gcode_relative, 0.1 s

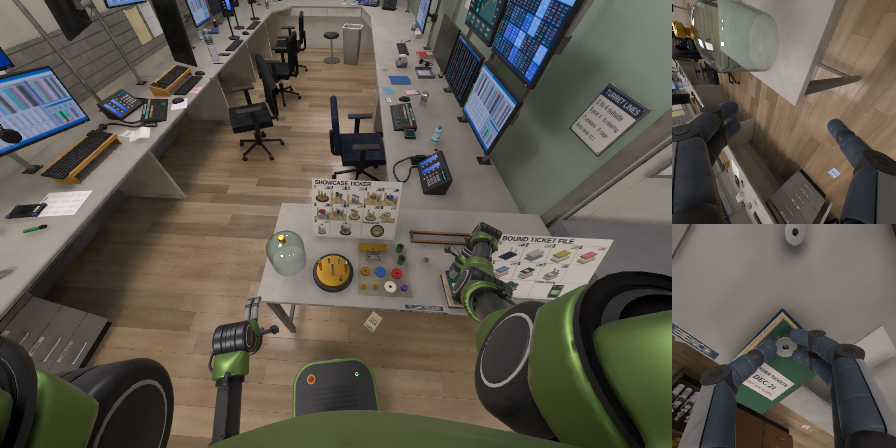R 456 -546 81, 3 -4 -100, 68 -73 5, 14, tips 0 -16 144, 12 15 146, -12 15 146. L 326 241 176, 70 7 -71, -71 -6 -70, 98, tips 0 58 145, 12 -57 146, -12 -57 147. Base. Camera 105 -8 989, 58 -5 -81, -9 -100 0

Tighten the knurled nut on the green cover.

T1 G91 G1 X0.3 Y0.3 Z0.0 A-0.2 B-0.3 C-11.4 S0.4
T2 G91 G1 X0.0 Y0.0 Z0.0 A0.0 B0.0 C0.0 S98.6
